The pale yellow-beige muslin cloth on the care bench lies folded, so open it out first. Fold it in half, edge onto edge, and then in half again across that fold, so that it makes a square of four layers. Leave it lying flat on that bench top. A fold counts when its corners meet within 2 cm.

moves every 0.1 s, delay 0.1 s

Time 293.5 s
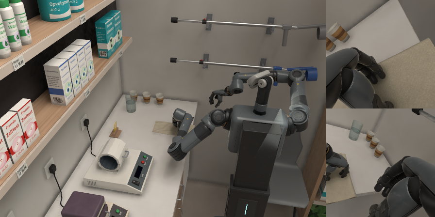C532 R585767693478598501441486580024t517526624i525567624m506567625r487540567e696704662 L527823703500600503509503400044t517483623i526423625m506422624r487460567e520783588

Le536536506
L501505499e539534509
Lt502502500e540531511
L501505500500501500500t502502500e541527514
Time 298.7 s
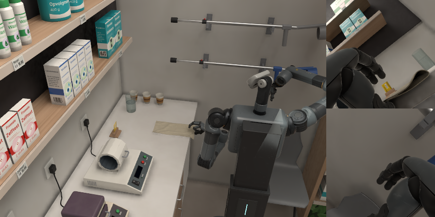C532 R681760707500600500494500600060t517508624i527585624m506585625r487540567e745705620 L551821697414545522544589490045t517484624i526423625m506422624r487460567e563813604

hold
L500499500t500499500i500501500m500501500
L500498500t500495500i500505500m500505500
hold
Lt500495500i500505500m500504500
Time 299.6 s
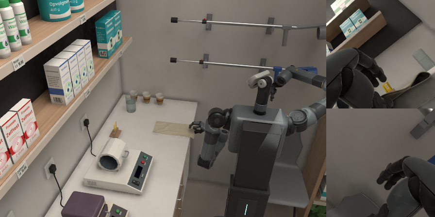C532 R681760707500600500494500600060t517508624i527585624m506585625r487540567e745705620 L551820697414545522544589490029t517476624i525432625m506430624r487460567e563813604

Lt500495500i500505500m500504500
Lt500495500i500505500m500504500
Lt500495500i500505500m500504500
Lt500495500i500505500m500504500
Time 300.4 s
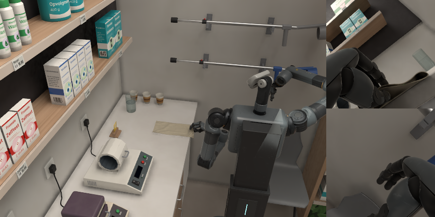C532 R681760707500600500494500600060t517508624i527585624m506585625r487540567e745705620 L551820697414545522544589490005t517463624i524444625m506441624r487460567e563813604

Lt500494499i499506499m500505500
Lt500494499i499506499m500505500
Lt500495500m500505500
Lt500498499i500502499m500505500
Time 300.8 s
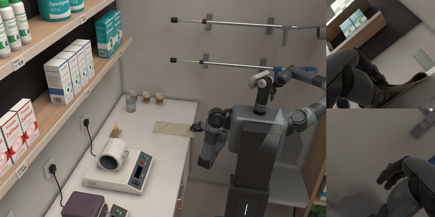C532 R681760707500600500494500600060t517508624i527585624m506585625r487540567e745705620 L551820697414545522544589490000t516462625i524447626m506447625r487460567e563813604

Lm500506500
Lt501491497i500506498m500502498r500500499
Lt501489497m500502497r500500497
Lm500501498
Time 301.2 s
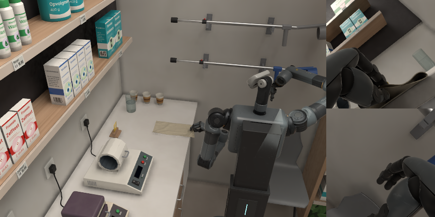C532 R681760707500600500494500600060t517508624i527585624m506585625r487540567e745705620 L551820697414545522544589490000t516462624i524447625m506449625r487460566e563813604

Lr500500497
Lr500500497
Lr500500497
hold
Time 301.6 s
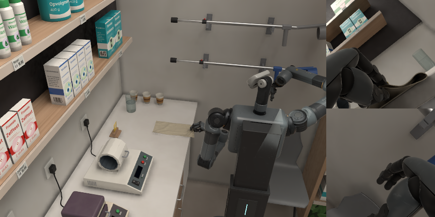C532 R681760707500600500494500600060t517508624i527585624m506585625r487540567e745705620 L551820697414545522544589490000t516462624i524447626m506448625r487460562e563813604

Lr500499498
hold
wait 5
L500498500500500499500
L498490501499500495500
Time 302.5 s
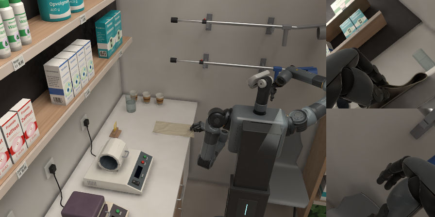C532 R681760707500600500494500600060t517508624i527585624m506585625r487540567e745705620 L551820697414546522544589490000t516462624i524447626m506448625r487459560e563813604

L495481501498499491500
L491474502497499487500
L486470503496500483500
L479470505496500482500
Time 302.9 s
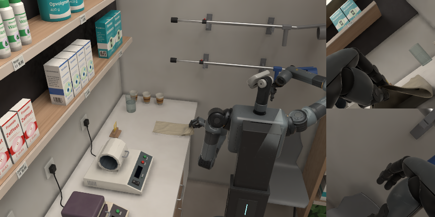C532 R681760707500600500494500600060t517508624i527585624m506585625r487540567e745705620 L549812697422560519558580487000t516462624i524447626m506448625r487459560e564813603

L474473506496499482500
L470478507496499482500
L468482507496499483500e502502519
L466486507497499483500e500501523
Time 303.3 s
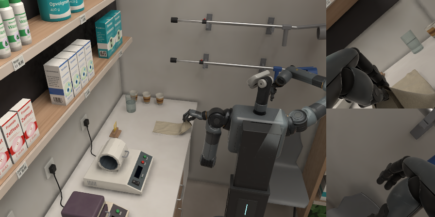C532 R681760707500600500494500600060t517508624i527585624m506585625r487540567e745705620 L537802700442580514578560483000t516462624i524447626m506448625r487459560e567813607

L464489508497499482500e500501527
L463493508496499482500
L463496508496499482500
L463500507496499482500
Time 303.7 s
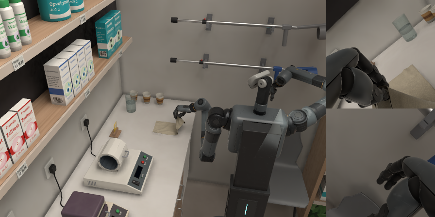C532 R681760707500600500494500600060t517508624i527585624m506585625r487540567e745705620 L522798703466594509592535480000t516462624i524447626m506448625r487459560e567814618

L463503507496499482500
L463506507496499482500
L463509507497499482500e482489530
L465513507497499482500
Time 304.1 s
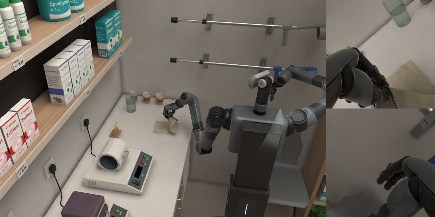C532 R681760707500600500494500600060t517508624i527585624m506585625r487540567e745705620 L508801706493600502598507480000t516462624i524447626m506448625r487459560e563811634

L467517506496499482500
L471521505496499483500
L475523505496499484500
L481523504497499486500
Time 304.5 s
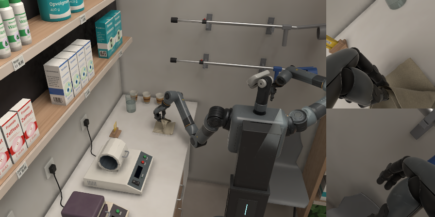C532 R681760707500600500494500600060t517508624i527585624m506585625r487540567e745705620 L495809709520598496596479481000t516462624i524447626m506448625r487459560e556805645

L488519502498499489500
L494511500499499494500
hold
hold
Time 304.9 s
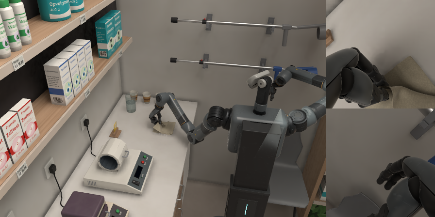C532 R681760708500600500494500600060t517508624i527585624m506585625r487540567e745705620 L491816710534594494592465483000t516462624i524447626m506448625r487459560e551802649

hold
hold
hold
hold
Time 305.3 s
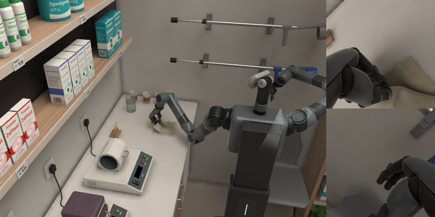C532 R681760707500600500494500600060t517508624i527585624m506585625r487540567e745705620 L491815710534594494592466483000t516462624i524447626m506448625r487459560e551802649

hold
hold
L499505500
L498510500
L498511500
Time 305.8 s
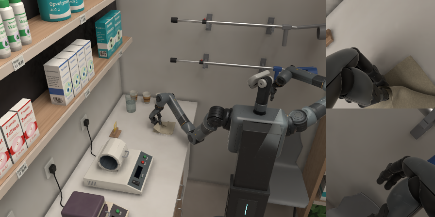C532 R681760707500600500494500600060t517508624i527585624m506585625r487540567e745705620 L490817710534594494592466483000t516462624i524447626m506448625r487459560e552802649

L498509500
hold
L500501500
hold
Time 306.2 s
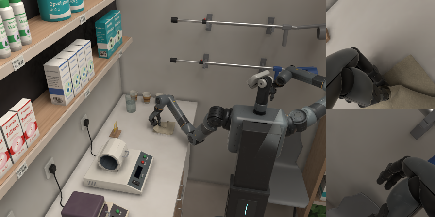C532 R681760707500600500494500600060t517508624i527585624m506585625r487540567e745705620 L490820710534594494592466483000t516462624i524447626m506448625r487459560e552802648

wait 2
Lt501496499i500501500m500498500r500500501
Lt501506499i501489501m500489500r500501505
Lt501513499i501486499m500484500r500500506
Lt500514499i501486498m500486500r500501505
Li501490498
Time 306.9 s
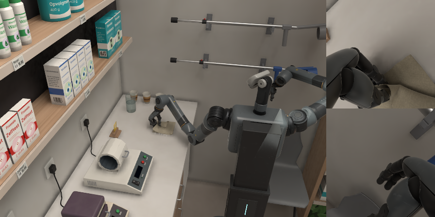C532 R681760707500600500494500600060t517508624i527585624m506585625r487540567e745705620 L490820710534594494592466483010t517466624i525440627m506439624r487459564e552802648

Lt500504500i500495499
hold
hold
L500499500
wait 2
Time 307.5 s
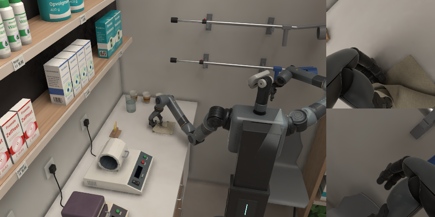C532 R681760707500600500494500600060t517508624i527585624m506585625r487540567e745705620 L490820710534594494592466483028t517476623i526431625m506431625r487460566e552802648

L499499500
L493498502
L487495503
L486487504
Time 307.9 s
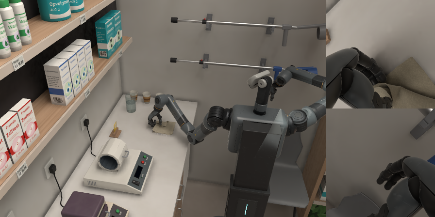C532 R681760707500600500494500600060t517508624i527585624m506585625r487540567e745705620 L488819710534594494592466483028t517476623i526431625m506431625r487460566e551802649

L491480504500500501500
L504477502501500506500
L518479500502501510500
L527486498503501512500
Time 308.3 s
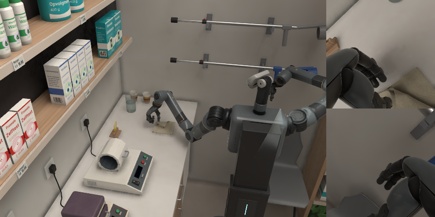C532 R681760708500600500494500600060t517508624i527585624m506585625r487540567e745705620 L486811712528596495594471482028t517476623i526431625m506431625r487460566e548799651

L530492498503501512500
L530499497502501512500
L529503497502501512500
L524506497502500510500e515512477
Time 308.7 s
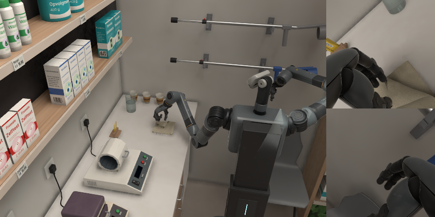C532 R681760707500600500494500600060t517508624i527585624m506585625r487540567e745705620 L499808711509600499598490480028t517476623i526431625m506431625r487460566e557806644

L518507497501500507500
L510505498500501504500
hold
hold
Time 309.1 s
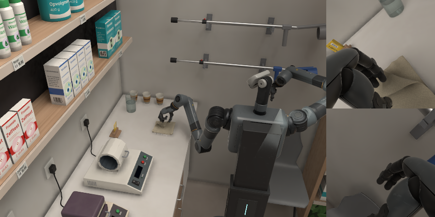C532 R681760707500600500494500600060t517508624i527585624m506585625r487540567e745705620 L505810710500600500598500479028t517476623i526431625m506431625r487460566e562810636

hold
L497507500500503500500
L494513499501506501500
L493516498501507502500e492504479
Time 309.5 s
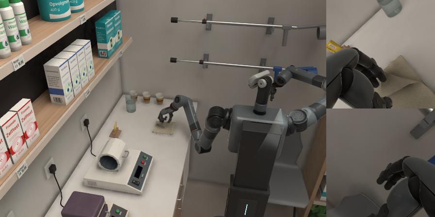C532 R681760708500600500494500600060t517508624i527585624m506585625r487540567e745705620 L504812710500600500597500476028t517476623i526431625m506431625r487460566e562810635

L494517498501506502500e486502476
L496515498500505501500e488501480
L498513499e492500485
L499511500501501501500e493500489
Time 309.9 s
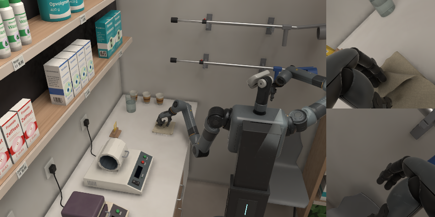C532 R681760707500600500494500600060t517508624i527585624m506585625r487540567e745705620 L502819709497600501595503468028t517476623i526431625m506431625r487460566e558811627

L499508500e494500491
L500504499500500500500e496500496
hold
L500501500
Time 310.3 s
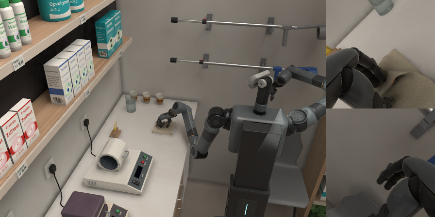C532 R681760707500600500494500600060t517508624i527585624m506585625r487540567e745705620 L501822709496600501595504468028t517476623i526431625m506431624r487460566e555811623

hold
Lt500497500i500502500m500503500
Lt500495500i500504500m500505500
Li500504500
Lt500496500i500505500m500505500
Lt500496500i500505500m500505500
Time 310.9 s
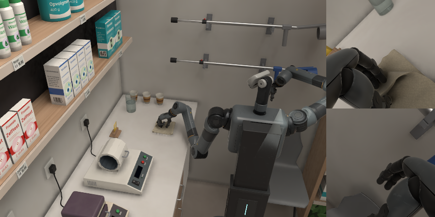C532 R681760707500600500494500600060t517508624i527585624m506585625r487540567e745705620 L501822709496600501595504468021t517472623i525434625m506435625r487460566e555811623

Lt500496500i500505500m500505500
Lt500496500i499505500m500505500
Lt500495500i499506500m500505500
Lt500495500i499506500m500505500
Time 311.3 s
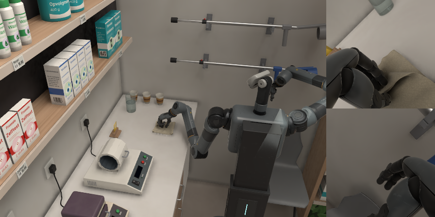C532 R681760707500600500494500600060t517508624i527585624m506585625r487540567e745705620 L501822709496600501595504468012t517468624i525439625m506440625r487460566e555811623

Lt500494500i499506500m500505500
Lt500494500i499507500m500505500
Lt500494500i499508499m500506500
Lt500492499i499509498m500506499
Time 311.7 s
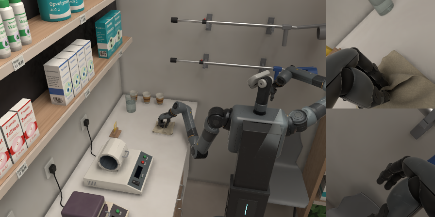C532 R681760707500600500494500600060t517508624i527585624m506585625r487540567e745705620 L501822709496600501595504468004t516465624i524444626m506445625r487460566e555811623

Lt501496499i500505499
Lt501491497i499506498m500504498r500500499
Lr500500498
L500501500r500500497
L499495501500502500500r500500497
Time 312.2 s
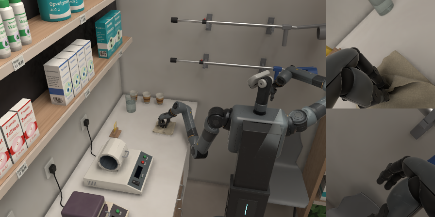C532 R681760707500600500494500600060t517508624i527585624m506585625r487540567e745705620 L501822709496600501595504468000t516464625i524449625m506448625r487460565e555811623

L498490503500504499500r500499498
L498488504500510500500r500499498
L498488505500515500500
L497490505500517499500
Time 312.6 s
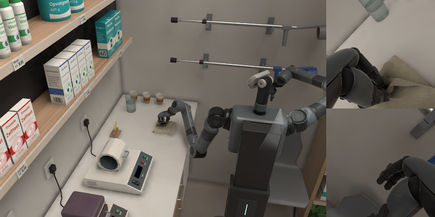C532 R681760708500600500494500600060t517508624i527585624m506585625r487540567e745705620 L501818711497600501591503458000t516464625i524449625m506448625r487459562e553810624

L497491505500516499500
L498495503500510500500
hold
hold
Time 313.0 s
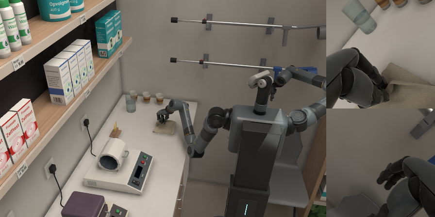C532 R681760707500600500494500600060t517508624i527585624m506585625r487540567e745705620 L500815712497600501581503441000t516464625i524449625m506448625r487459561e549809623

hold
L498498503500507499500
L497497506500515499500
L496497508500517499500
L497498508500515499500
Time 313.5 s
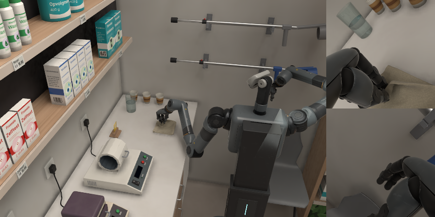C532 R681760707500600500494500600060t517508624i527585624m506585625r487540567e745705620 L499814714498600502574502433000t516464625i524449625m506448625r487459561e547808622

L498499505500509500500
hold
hold
hold
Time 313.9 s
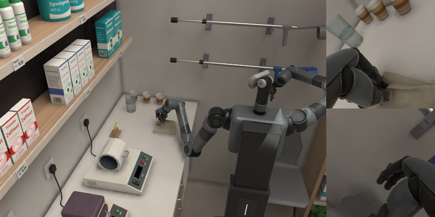C532 R681760708500600500494500600060t517508624i527585624m506585625r487540567e745705620 L498814716499600501564502423000t516464625i524449625m506448625r487459561e544807622

L499500503498507499500
L497500507495514498500
L496499508494516497500
L497500508494516497500
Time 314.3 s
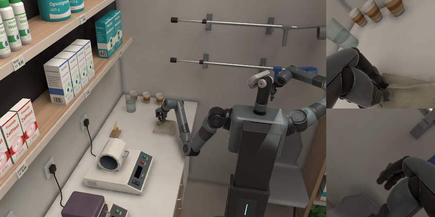C532 R681760707500600500494500600060t517508624i527585624m506585625r487540567e745705620 L498814717500600498555498417000t516464625i524449625m506448625r487459561e541806624

L497501508495516498500
L497501508495516498500
L497501507494516498500
L497502507494516498500
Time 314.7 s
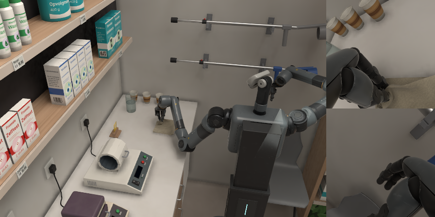C532 R681760707500600500494500600060t517508624i527585624m506585625r487540567e745705620 L497814721501599489533489406000t516464625i524449625m506448625r487459561e535801629

L497503507495516498500
L498504507495516498500
L499504507494516498500
L499504506495515498500
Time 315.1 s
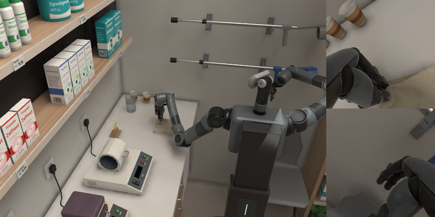C532 R681760707500600500494500600060t517508624i527585624m506585625r487540567e745705620 L495816723500598479508480402000t516464625i524449625m506448625r487459561e530795634

L498502504497509499500
hold
hold
L501500499500500500500
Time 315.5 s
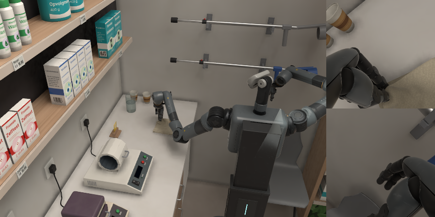C532 R681760708500600500494500600060t517508624i527585624m506585625r487540567e745705620 L495817725498597474494474404000t516464625i524449625m506448625r487459561e527792638

hold
L500504501500502500500
L499507503500504500500
L499507503500505500500
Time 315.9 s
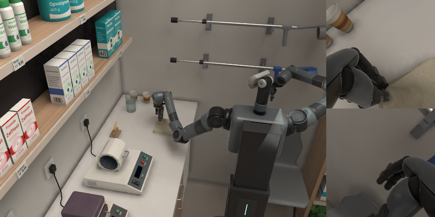C532 R681760707500600500494500600060t517508624i527585624m506585625r487540567e745705620 L495817725498597474493474404000t516464625i524449625m506448625r487459561e527792638

L500505502500504500500
L500503501
L500500501501501500500
hold
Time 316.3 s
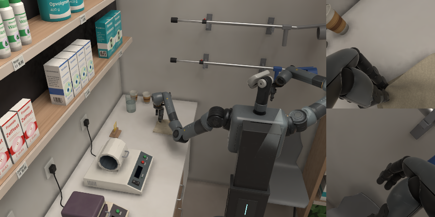C532 R681760708500600500494500600060t517508624i527585624m506585625r487540567e745705620 L495820726497597474488474404000t516464625i524449625m506448625r487459561e527791639

L500500500500500500500
hold
Lt501492498i500504499m500503499
L500499500t501498499i500497500m500496499r500500502
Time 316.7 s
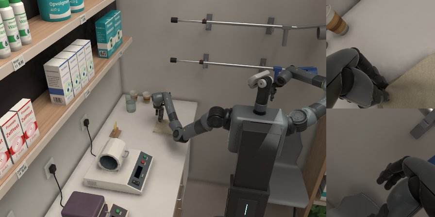C532 R681760707500600500494500600060t517508624i527585624m506585625r487540567e745705620 L495820726497597475487474404000t516464625i524449625m506448625r487459561e527791639

Lt501507499i501488501m500488499r500501504
Lt501511499i501489499m500485499r500501505
Li501486499
Lt500506500i501492499
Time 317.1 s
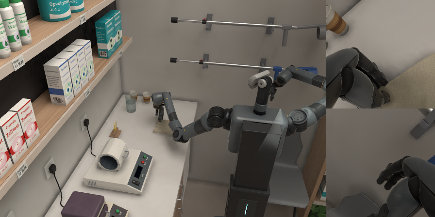C532 R681760707500600500494500600060t517508624i527585624m506585625r487540567e745705620 L495820726496597475487474404013t517468624i525440625m506437624r487460565e527791639

hold
hold
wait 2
L500499501
hold
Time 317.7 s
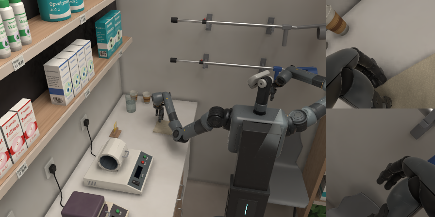C532 R681760707500600500494500600060t517508624i527585624m506585625r487540567e745705620 L495820726496597475487474404026t517474624i525432624m506432624r487460567e527791639

L500496501
L498490503
L496481504
L493472500
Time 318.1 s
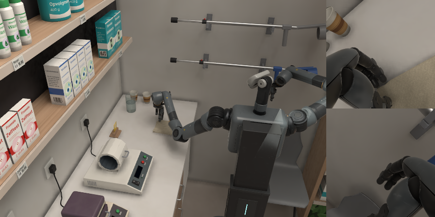C532 R681760707500600500494500600060t517508624i527585624m506585625r487540567e745705620 L494818727496597475487474404026t517474624i525432624m506432624r487460567e526790640

L490466492501500500500
L486464481505501499500
L483467470508502498500
L481472462509502498500
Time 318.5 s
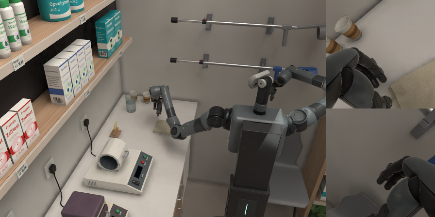C532 R681761708500600500494500600060t517508624i527585624m506585625r487540567e745705620 L490804724497597478486478403026t517474624i525432624m506432624r487460567e523787640

L481479457509502498500
L481486455509503498500
L481491456509502498500e497505464
L483495459508502498500e497502464
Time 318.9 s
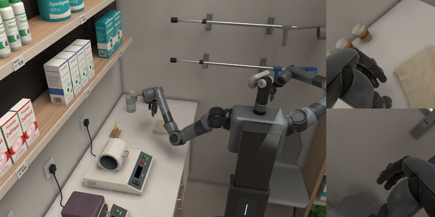C532 R681760707500600500494500600060t517508624i527585624m506585625r487540567e745705620 L482794706498600492483492402026t517474624i525432624m506432624r487460567e522790628

L485497465507502498500e501504474
L488499472506501498500e502504481
L492500481504501499500e500501483
Le499499490
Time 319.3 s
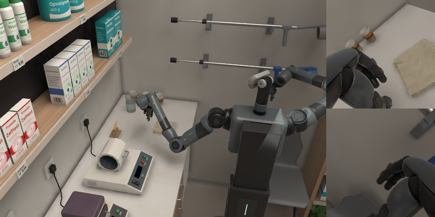C532 R681760707500600500494500600060t517508624i527585624m506585625r487540567e745705620 L475793691501600504480504402026t517474624i525432624m506432624r487460567e522792615

L500500498
hold
L500500500
L501503500502500500500
